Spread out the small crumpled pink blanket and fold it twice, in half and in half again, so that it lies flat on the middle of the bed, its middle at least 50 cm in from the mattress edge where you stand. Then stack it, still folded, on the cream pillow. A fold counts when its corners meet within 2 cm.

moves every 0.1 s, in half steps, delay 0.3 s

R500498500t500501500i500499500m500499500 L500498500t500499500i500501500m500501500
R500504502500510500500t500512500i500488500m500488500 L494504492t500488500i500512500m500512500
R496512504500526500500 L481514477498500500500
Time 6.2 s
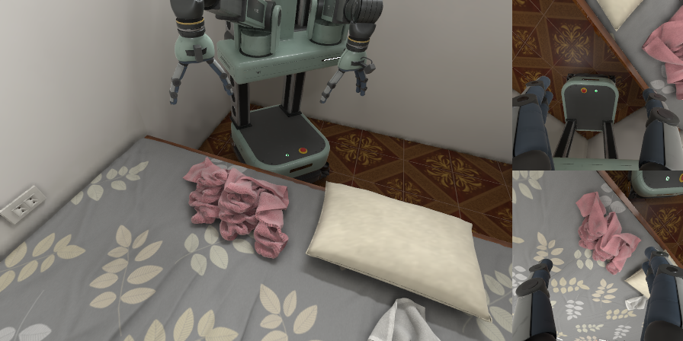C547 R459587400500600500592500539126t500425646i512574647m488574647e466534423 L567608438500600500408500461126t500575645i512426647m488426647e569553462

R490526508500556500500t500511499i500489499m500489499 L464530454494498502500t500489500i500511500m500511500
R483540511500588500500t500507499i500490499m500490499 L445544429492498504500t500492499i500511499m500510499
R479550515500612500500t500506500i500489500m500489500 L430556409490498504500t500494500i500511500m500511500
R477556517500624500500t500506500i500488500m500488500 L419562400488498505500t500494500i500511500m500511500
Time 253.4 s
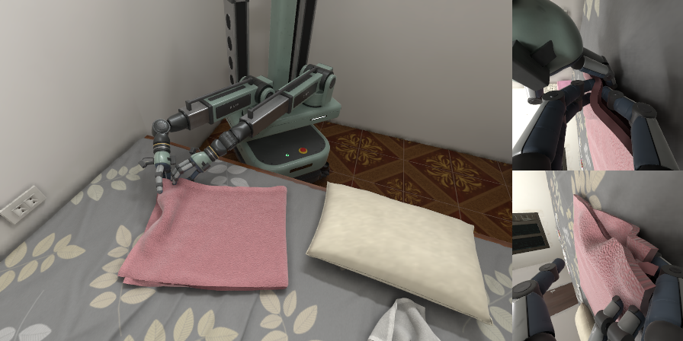C547 R416676387516547413492588546095t500443645i512556647m488555647e425649457 L423678403424534445528594520008t500513645i512489646m488487647e485656455

L500492502t500504500i500496500m500495500
hold
L502492504t500504500i500495500m500495500
hold
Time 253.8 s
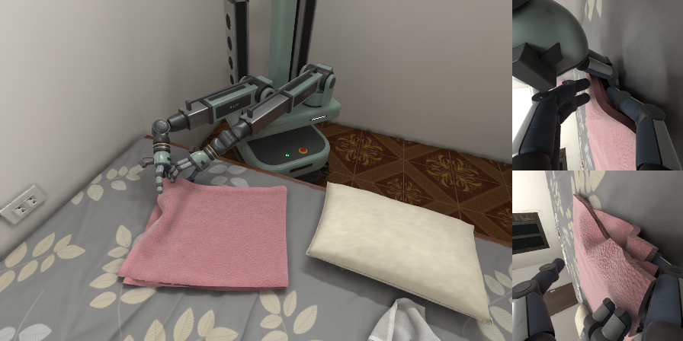C547 R416676387516547413492588546095t500443645i512556647m488555647e425649457 L422677403424535445528594520024t500522646i512481646m488481646e485655455

L502494506
L502498506
L502500506
L502502504
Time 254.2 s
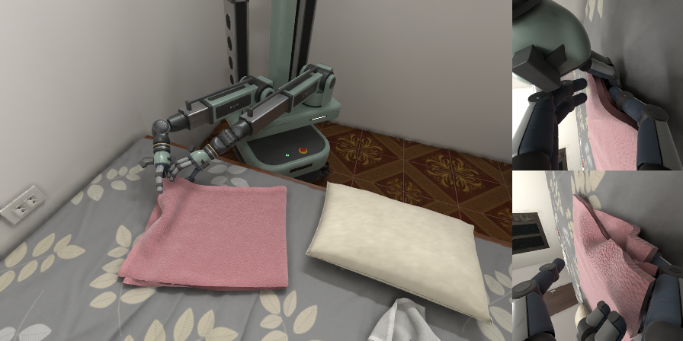C547 R416676387516547413492588546095t500443645i512556647m488555647e425649457 L422676403424534445528594520031t500525646i512477647m488477646e485655456

L502502504
hold
hold
L502498500
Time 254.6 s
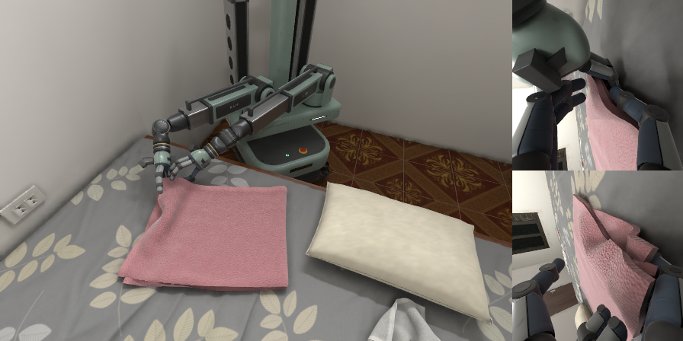C547 R416676387516547413492588546095t500443645i512556647m488555647e425649457 L422677404424534445528594520033t500526646i512475647m488476646e486655457

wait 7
L502500498
L500502496t500495500i500505500m500504500
L500506494
L500506492t500495500i500505500
L502504492t500495500i500505500m500504500
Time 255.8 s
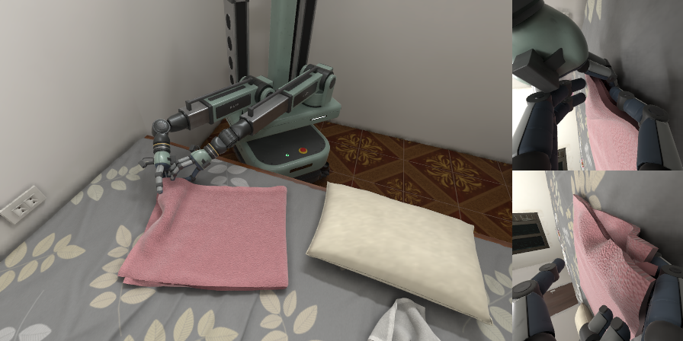C547 R416676387516547413492588546095t500443645i512556647m488555647e425649457 L423677404424534445528594520033t500526646i512475647m488475646e486655457

L502500494t500495500i500505500m500504500
L504498496t500495500i500505500m500504500
Lt500495500i500505500m500504500
L504500500t500495500i500505500m500504500
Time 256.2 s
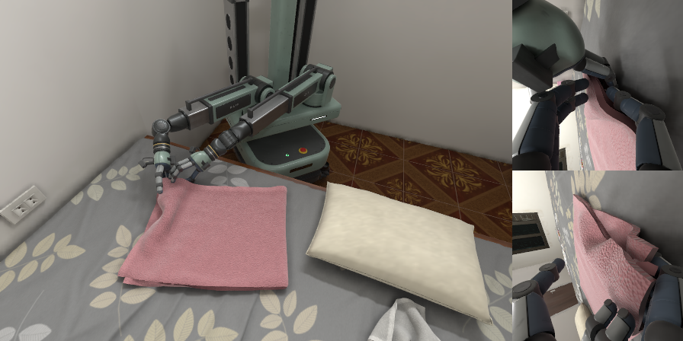C547 R416676387516547413492588546095t500443645i512556647m488555647e425649457 L423678403424534445528594520022t500519646i512481647m488480646e486657455

L504502502t500495500i500505500m500504500
L504504502t500495500i500505500m500504500
L502504502t500495500i500505500m500504500
L502506502t500494500i500506500m500505500
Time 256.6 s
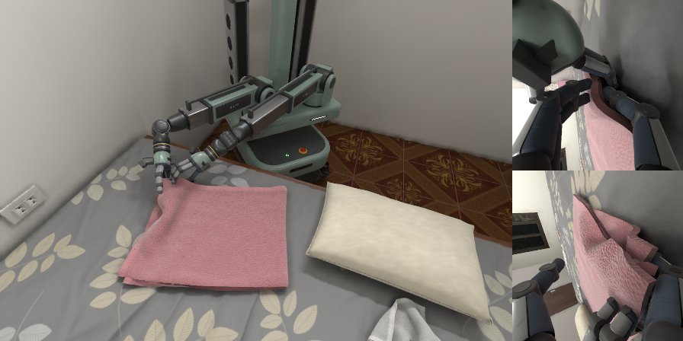C547 R416676387516547413492588546095t500443645i512556647m488555647e425649457 L423678403424534445528594520011t500514646i512487647m488484646e486657455

L502506502t500494500i500507500m500505500
Lt500493499i500508499m500506499
L502500500t500498498i500509498m500508499
L504492498t500498498i500505498
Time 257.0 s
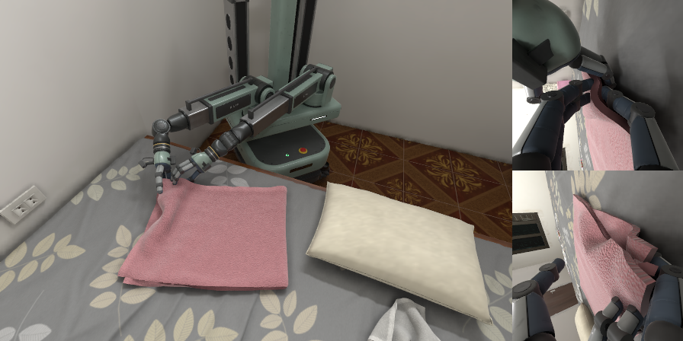C547 R416676387516547413492588546095t500443645i512556647m488556646e425649457 L423680403424534445528594520006t500510647i512489648m488486647e486658456

L508482496t500485493i500513494m500511495
L512474493t500474487i500520490m500517491
L514468491t500466480i500525486m500523487
L514468489
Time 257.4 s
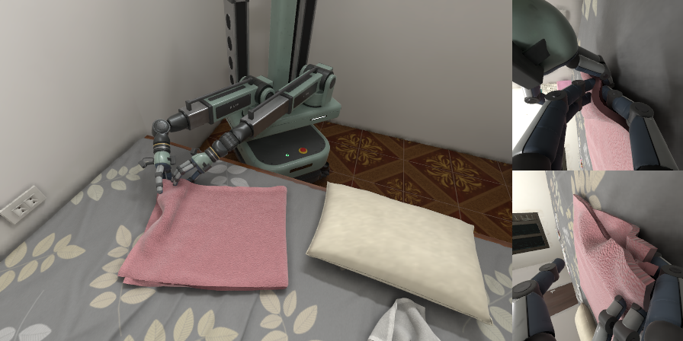C547 R416676387516547413492588546095t500443645i512556647m488556646e425649457 L424680403424534445528594520005t500512647i512492648m488489648e487657455

L513470487t500469481
L510480492
hold
hold
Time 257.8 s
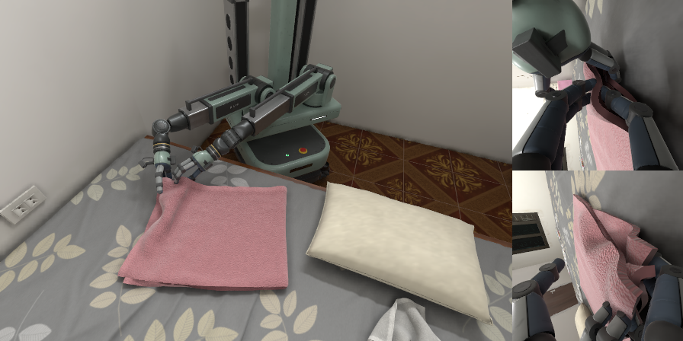C547 R416676387516547413492588546095t500443645i512556647m488556646e425649457 L425675402424534445528594520001t500509646i512493648m488488647e488654455

hold
L506490500
L510484500
L518478499
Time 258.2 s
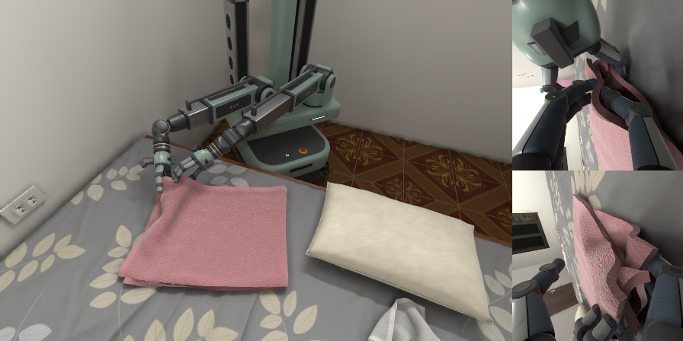C547 R416676387516547413492588546095t500443645i512556647m488556646e425649457 L426673401424535445528594520001t500509646i512493648m488488647e489652454

L520474499
L522472497
L520476497
L514484497
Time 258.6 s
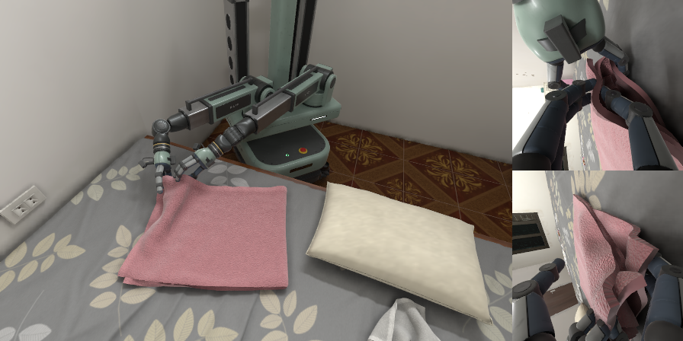C547 R416676387516547413492588546095t500443645i512556647m488556646e425649457 L428671401424534445528594520001t500509646i512493648m488488647e490651454

hold
L502494500
hold
hold
